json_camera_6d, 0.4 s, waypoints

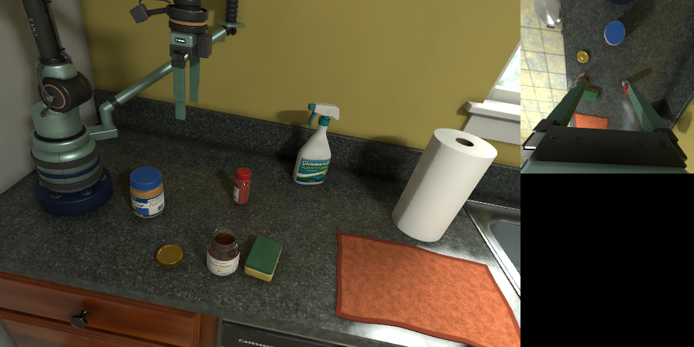R -145 -139 614, -14 81 57, 10 -56 82, 80. Camera 583, 13 -81 -57
{"arm": {"position": [-0.145, -0.139, 0.614], "rotation": [-0.985, -0.171, 0.006, 0.103, -0.564, 0.820], "gripper": 0.080}}

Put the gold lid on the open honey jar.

{"arm": {"position": [-0.155, -0.083, 0.614], "rotation": [-0.917, 0.115, -0.383, -0.375, -0.578, 0.725], "gripper": 0.080}}
